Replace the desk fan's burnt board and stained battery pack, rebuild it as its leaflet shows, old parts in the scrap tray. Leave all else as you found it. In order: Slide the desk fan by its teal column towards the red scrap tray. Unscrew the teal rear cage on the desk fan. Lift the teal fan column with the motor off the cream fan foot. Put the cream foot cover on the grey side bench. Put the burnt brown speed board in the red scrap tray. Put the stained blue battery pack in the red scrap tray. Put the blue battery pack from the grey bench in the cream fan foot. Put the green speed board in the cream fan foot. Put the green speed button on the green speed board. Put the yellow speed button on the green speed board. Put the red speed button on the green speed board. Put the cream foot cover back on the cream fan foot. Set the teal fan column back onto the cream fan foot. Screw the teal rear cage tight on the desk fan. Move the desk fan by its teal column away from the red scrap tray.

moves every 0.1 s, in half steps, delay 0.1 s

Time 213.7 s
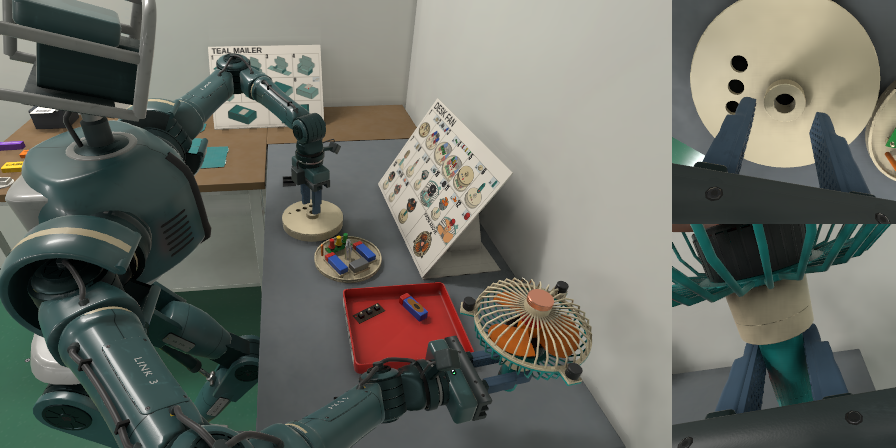C537 R573638345598498521521498402028e474602287 L487658478500600500555500416043e436588530

L500524502
L500518500
L500510500
hold
hold
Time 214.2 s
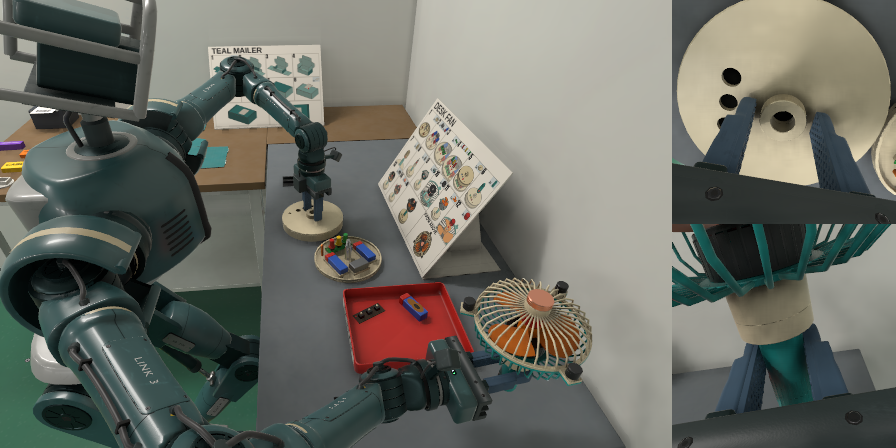C537 R573638345598498521521498402028e474602287 L487663478500600500555500416043e436589530

L500500500500500500460
L500500500500500500460
L500500500500500500460
L500500500500500500466
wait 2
L500478500
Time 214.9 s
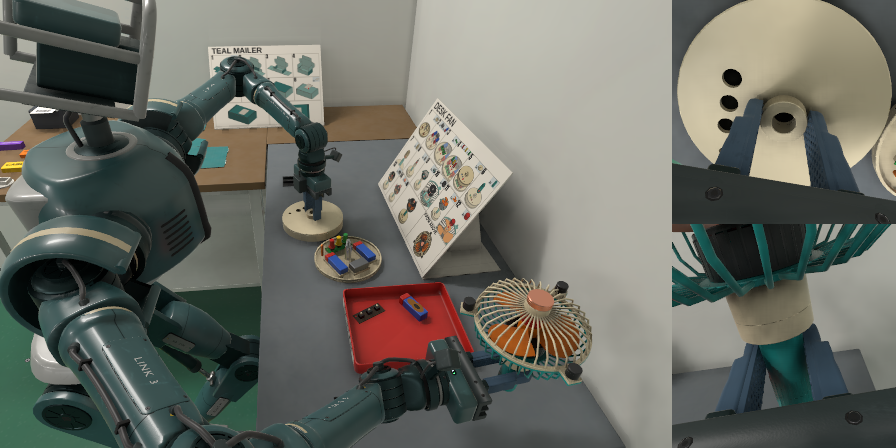C537 R573638345598498521521498402028e474602287 L487663478500600500555500416033e436589530

L500456498
L505438491
L513432480
L528438459e540460477
L539452441e562456462
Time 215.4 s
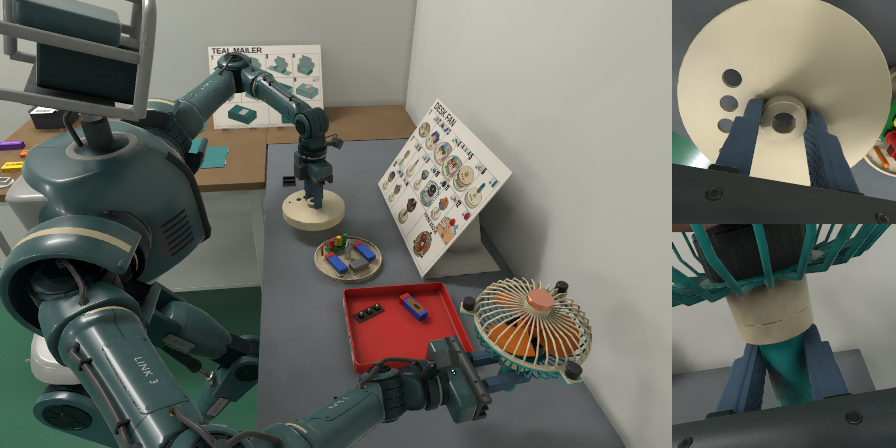C537 R573638345598498521521498402028e474602287 L489650475500600500555500416033e439584527

L549474426e578462450
L554490415e585472439
L557498411e584478433
L557500413e579486428
L554506419e570496431
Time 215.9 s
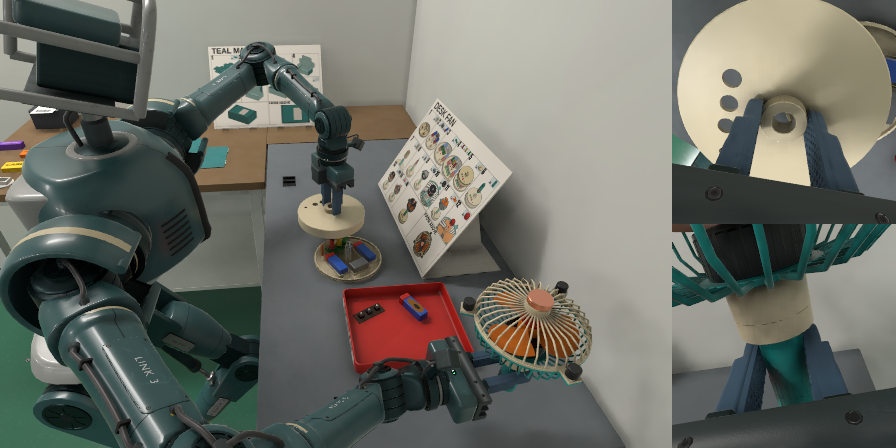C537 R573638345598498521521498402028e474602287 L503645454499600501555501416033e461576511

L547516428e560502436
L528534456
L508548485
L500548500
L500536502
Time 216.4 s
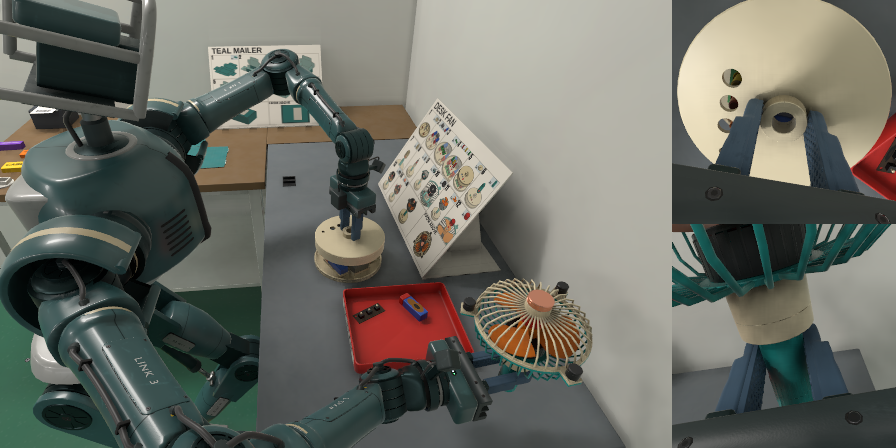C537 R573638345598498521521498402028e474602287 L511653441500600500555500416033e470580501

L500520502
hold
hold
hold
hold
L498498500500498500500
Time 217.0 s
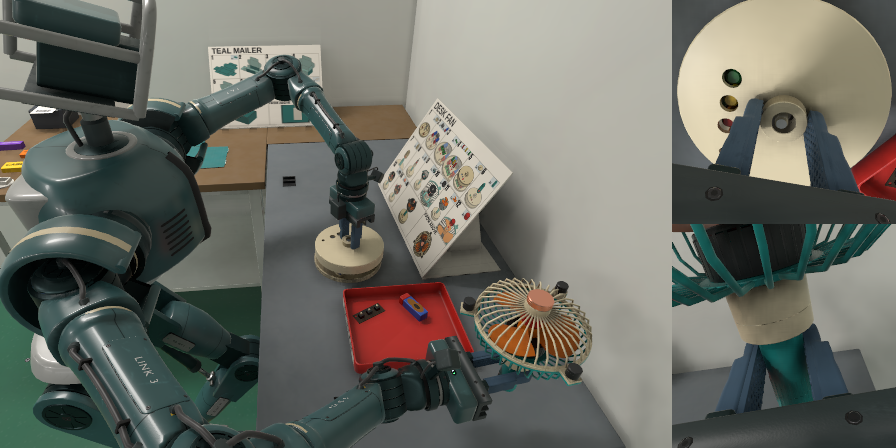C537 R573638345598498521521498402028e474602287 L511656441500600500555500416033e471581501

L498504500
L498510502
L500514502
L502514500
L502514500
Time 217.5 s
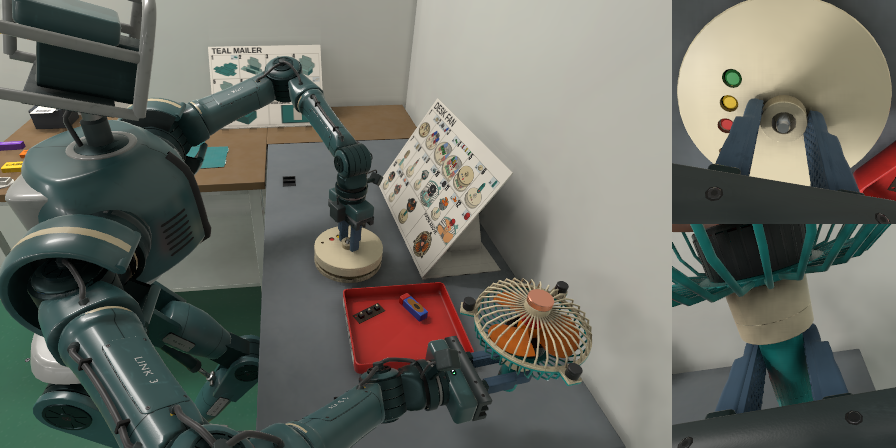C537 R573638345598498521521498402028e474602287 L510659441499600500556500417033e471582501

L502512500
hold
L502502500
hold
hold
L502502500500500498514
L502502500500500498510
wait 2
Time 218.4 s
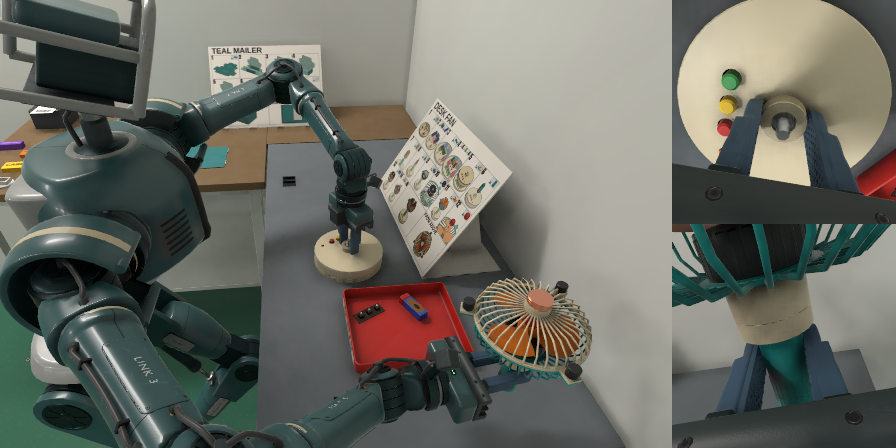C537 R573638345598498521521498402028e474602287 L510660441500600500555500417033e471583501

hold
hold
R492496511500498500500 L498488500
R482496528500494500500 L498468500
R469496548500490498500 L500446502e490470501
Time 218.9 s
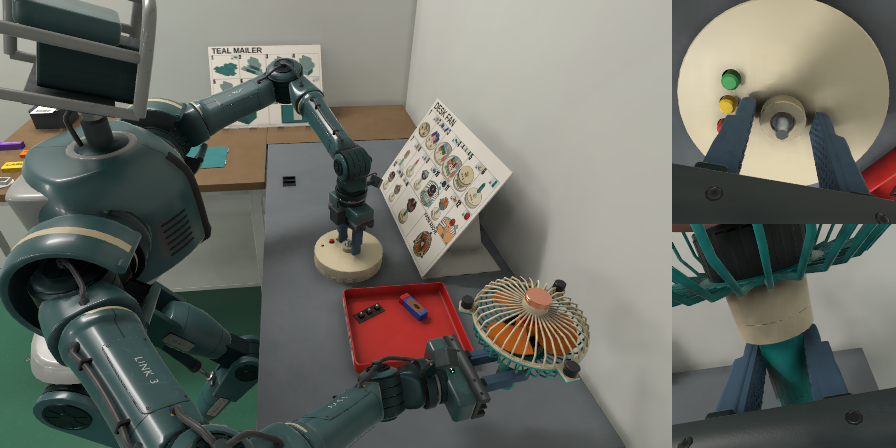C537 R572638347597498523523498403028e474602287 L510658441501600500556500417043e471582502

R456496569500488498500 L499432504500502500500e485464504
R448496582498484500500 L497430520500512502503e478472515
R445496589498482500500e518494519 L494434544500526502500e465480531
R443496591500482500500e523494523 L493438566500540500500
R443496591500482500500 L491442578500550500500
